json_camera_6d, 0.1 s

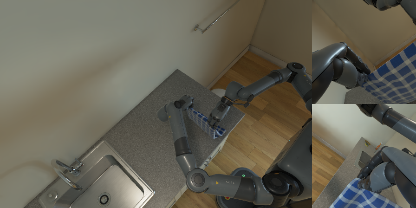R 317 118 1168, -14 71 69, -68 43 -59, 0, tips 15 36 125, 24 51 125, 6 52 125, -13 47 120. L 195 16 1240, 36 22 91, -61 79 5, 0, tips 13 -45 122, 24 -56 126, 6 -62 123, -13 -51 118. Camera 2276, -11 -50 -86
{"right": {"position": [0.317, 0.118, 1.168], "rotation": [0.718, 0.553, -0.423, -0.681, 0.434, -0.590], "gripper": 0.000, "thumb": [0.015, 0.036, 0.125], "index": [0.024, 0.051, 0.125], "middle": [0.006, 0.052, 0.125], "ring": [-0.013, 0.047, 0.120]}, "left": {"position": [0.195, 0.016, 1.240], "rotation": [0.706, 0.571, -0.418, -0.610, 0.791, 0.050], "gripper": 0.000, "thumb": [0.013, -0.045, 0.122], "index": [0.024, -0.056, 0.126], "middle": [0.006, -0.062, 0.123], "ring": [-0.013, -0.051, 0.118]}}

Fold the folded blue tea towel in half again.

{"right": {"position": [0.294, 0.160, 1.187], "rotation": [0.718, 0.554, -0.421, -0.682, 0.444, -0.581], "gripper": 0.000, "thumb": [0.022, 0.075, 0.106], "index": [0.022, 0.033, 0.115], "middle": [0.006, 0.041, 0.119], "ring": [-0.012, 0.043, 0.118]}, "left": {"position": [0.170, 0.058, 1.260], "rotation": [0.706, 0.570, -0.421, -0.614, 0.788, 0.037], "gripper": 0.000, "thumb": [0.023, -0.072, 0.107], "index": [0.022, -0.031, 0.115], "middle": [0.006, -0.050, 0.117], "ring": [-0.013, -0.051, 0.118]}}
